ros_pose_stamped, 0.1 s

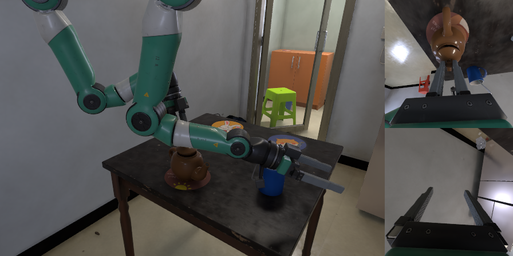R 98 -557 887, 25 -92 -31, 97 26 0, 80. L 147 -137 884, -16 -40 -90, 93 -37 0, 19. Base. Camera -527 -472 1245, 84 39 -39, 42 -91 0
right_pose: {position: {x: 0.0977, y: -0.5575, z: 0.8872}, orientation: {x: 0.493, y: 0.642, z: -0.357, w: 0.467}}
right_gripper: {position: 0.0798}
left_pose: {position: {x: 0.1470, y: -0.1365, z: 0.8837}, orientation: {x: 0.808, y: 0.546, z: -0.185, w: 0.125}}
left_gripper: {position: 0.0188}
base: {forward: 0.0000, left: 0.0000, turn_left: 0.000}

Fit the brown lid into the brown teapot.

left_pose: {position: {x: 0.1470, y: -0.1365, z: 0.8788}, orientation: {x: 0.808, y: 0.546, z: -0.185, w: 0.125}}
left_gripper: {position: 0.0001}
base: {forward: -0.0001, left: 0.0002, turn_left: 0.000}
